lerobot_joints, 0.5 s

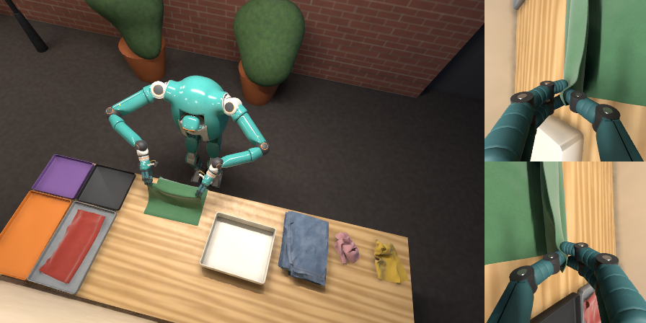R joints 61 63 -60 115 -138 49 -112, 553 -145 949, 67 35 -65, 70 0 72, 0, tips 0 -5 146, 12 1 145, -12 7 148. L joints 49 61 -46 115 -136 53 -122, 549 169 948, 68 -34 -65, -70 0 -72, 0, tips 0 4 146, 12 -4 147, -12 -5 147. Torso joints 486. Base. Camera 1099 491 2483, -48 -7 -87, -23 97 5
{"right_j1.pos": 60.6, "right_j2.pos": 63.4, "right_j3.pos": -59.8, "right_j4.pos": 114.7, "right_j5.pos": -138.3, "right_j6.pos": 48.8, "right_j7.pos": -112.1, "right_grip.pos": 0, "right_thumb_x.pos": 0.0, "right_thumb_y.pos": -5.1, "right_thumb_z.pos": 146.3, "right_index_x.pos": 11.5, "right_index_y.pos": 1.3, "right_index_z.pos": 145.3, "right_middle_x.pos": -11.5, "right_middle_y.pos": 7.4, "right_middle_z.pos": 147.8, "left_j1.pos": 49.4, "left_j2.pos": 61.4, "left_j3.pos": -45.6, "left_j4.pos": 115.2, "left_j5.pos": -136.2, "left_j6.pos": 53.4, "left_j7.pos": -122.2, "left_grip.pos": 0, "left_thumb_x.pos": 0.0, "left_thumb_y.pos": 3.9, "left_thumb_z.pos": 146.1, "left_index_x.pos": 11.5, "left_index_y.pos": -4.4, "left_index_z.pos": 146.8, "left_middle_x.pos": -11.5, "left_middle_y.pos": -4.7, "left_middle_z.pos": 147.1, "t1.pos": 486.5, "forward.pos": 0.0, "left.pos": 0.0, "turn_left.pos": 0.0}

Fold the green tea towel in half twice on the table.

{"right_j1.pos": 52.7, "right_j2.pos": 63.3, "right_j3.pos": -60.8, "right_j4.pos": 121.1, "right_j5.pos": -147.3, "right_j6.pos": 50.6, "right_j7.pos": -106.5, "right_grip.pos": 0, "right_thumb_x.pos": 0.0, "right_thumb_y.pos": 22.8, "right_thumb_z.pos": 127.9, "right_index_x.pos": 11.5, "right_index_y.pos": -16.3, "right_index_z.pos": 134.5, "right_middle_x.pos": -11.5, "right_middle_y.pos": -16.3, "right_middle_z.pos": 135.0, "left_j1.pos": 41.3, "left_j2.pos": 61.7, "left_j3.pos": -46.8, "left_j4.pos": 121.2, "left_j5.pos": -143.9, "left_j6.pos": 53.2, "left_j7.pos": -117.4, "left_grip.pos": 0, "left_thumb_x.pos": 0.0, "left_thumb_y.pos": -23.9, "left_thumb_z.pos": 128.0, "left_index_x.pos": 11.5, "left_index_y.pos": 16.3, "left_index_z.pos": 135.5, "left_middle_x.pos": -11.5, "left_middle_y.pos": 17.8, "left_middle_z.pos": 135.0, "t1.pos": 486.5, "forward.pos": 0.2, "left.pos": 0.0, "turn_left.pos": 0.0}
